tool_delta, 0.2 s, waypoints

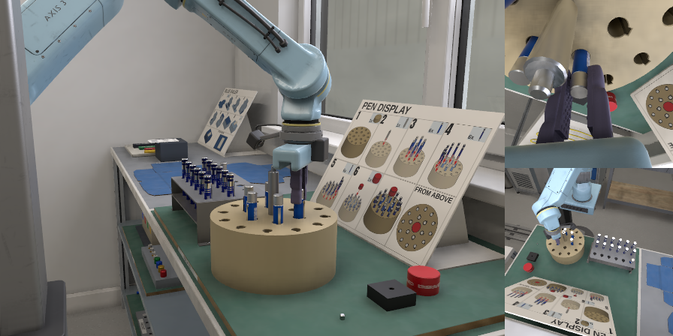R 79 203 777, 0 100 -1, 40 1 92, 15. Camera 350, 0 20 98, 100 0 0

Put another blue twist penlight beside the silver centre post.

R500500502500500500495
